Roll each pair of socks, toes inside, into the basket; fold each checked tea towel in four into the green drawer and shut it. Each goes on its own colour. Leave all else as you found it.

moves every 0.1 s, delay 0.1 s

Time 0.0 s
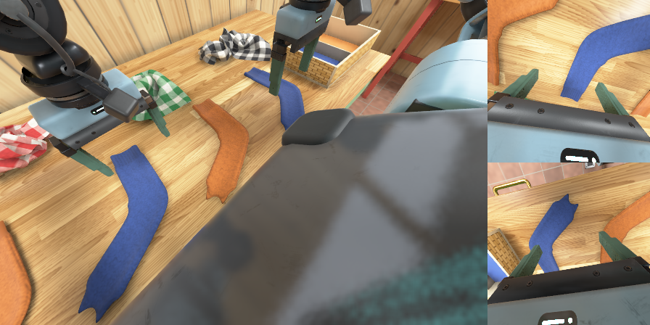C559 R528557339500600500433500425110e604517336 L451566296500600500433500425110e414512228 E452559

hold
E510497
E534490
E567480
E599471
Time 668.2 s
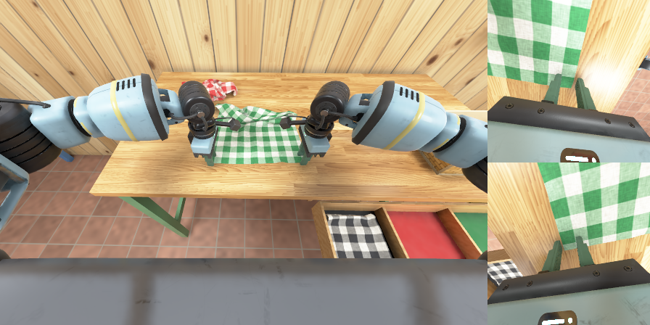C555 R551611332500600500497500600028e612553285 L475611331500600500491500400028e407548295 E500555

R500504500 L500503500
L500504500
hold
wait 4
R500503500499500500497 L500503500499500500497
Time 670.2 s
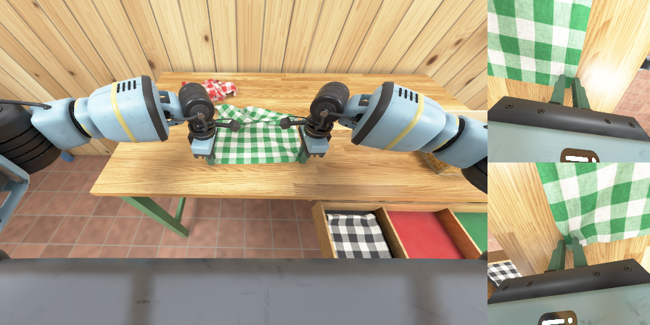C555 R551611332500600501498499600015e612553286 L475611331500600500491500400015e407548295 E500555

hold
R501503500500500500496 L500504500499500500497
hold
R501504500499500500497 L499504501500500501497
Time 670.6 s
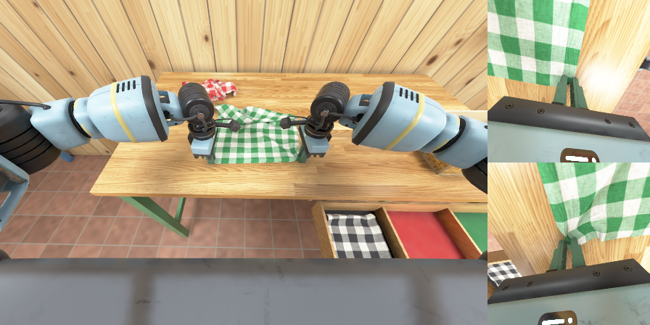C555 R551611332499600501498499600011e613553286 L475611330501600500491500400008e407548295 E500555

L499503501
L499503501500500500504
hold
L499504500
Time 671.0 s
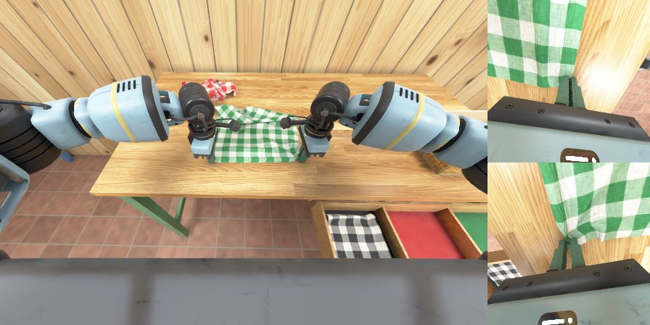C555 R551611332499600501498499600010e613553286 L475611331500600500491500400003e407548295 E500555

hold
hold
L499503501
hold
hold
L499504500
hold
hold
hold
hold
L499503501
hold
hold
L499504500
hold
hold
hold
hold
L499503501
hold
hold
L499504500
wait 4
L499503501
hold
hold
L499504500
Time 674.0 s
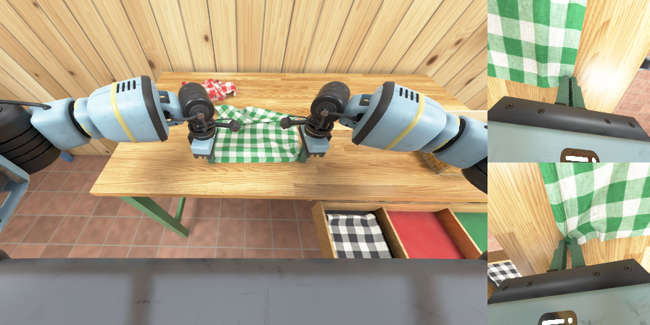C555 R551611332499600501498499600010e613553286 L475611330501600500491500400003e407548295 E500555

hold
hold
hold
hold
L499503501
hold
hold
L499504500
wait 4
L499503501
hold
hold
L499504500
hold
R501504500500500499495 L499504501500500501495
hold
L499503500
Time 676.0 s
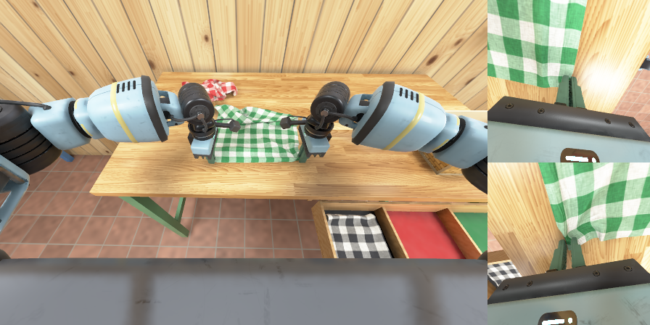C555 R551611332499600501498499600009e613553286 L475611331500600500491500400002e407548295 E500555

hold
R501504499
L499504500
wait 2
R501503500 L499503500
R501501500 L499501500
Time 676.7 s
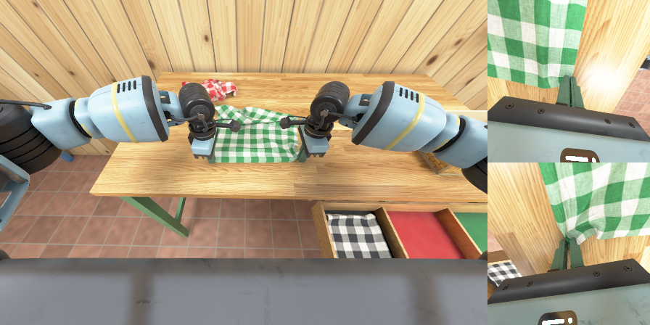C555 R550611332499600501498499600007e613553286 L475611330500600500491500400001e407548295 E500555

R501500500 L499499501
R502499500 L499497501
R502496500 L499493501
R502492501 L499491501
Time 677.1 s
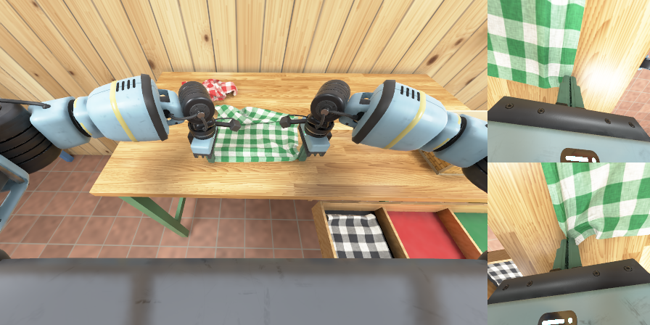C555 R550610332500600501497499600003e612553285 L475610330500600500491500400001e407548295 E500555

R501489501 L500489502
R500488501 L500488502
R500492501 L500492501
hold
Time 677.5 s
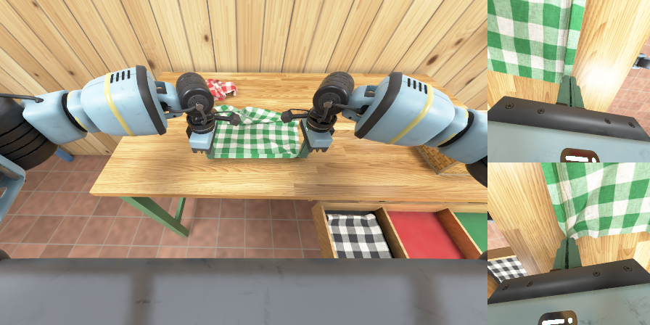C555 R550606332500600501497499600003e612551286 L475605331500600500491500400001e407545295 E500555

hold
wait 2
R499484502502501500500 L498484504502498500500
R497468505504501500500 L497469508504496500500
R496462505506501500500 L497463508506496500500
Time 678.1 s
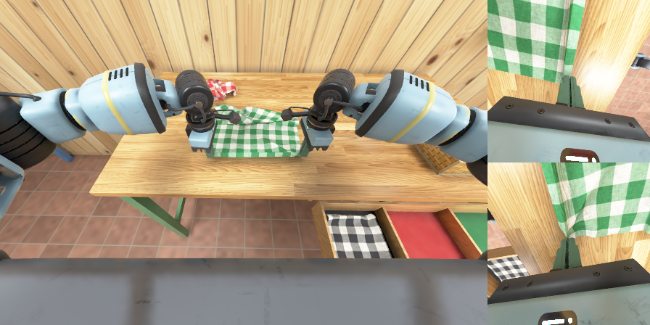C555 R550603333500600502498498600003e612549286 L475603332500600501492501400001e407544295 E500555

R495464505506501500500 L496464507506496500500
R495463507505501500500 L495463509506496500500
R494463507505501500500 L494462509506496500500
R495462508507501499500 L494463509507498500500
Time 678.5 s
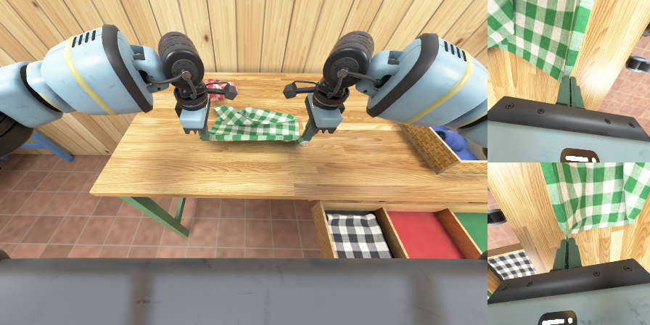C555 R548586335499599510499490599003e612542287 L474586335500599510498510401001e405536294 E500555

R495461509509500499500 L494463510508499500500
R495461509510500500500 L494464509509499500500e494480495
R495462509510500500500 L494463508510500500500e493479493
R495462508510500500500 L494462507511500500500
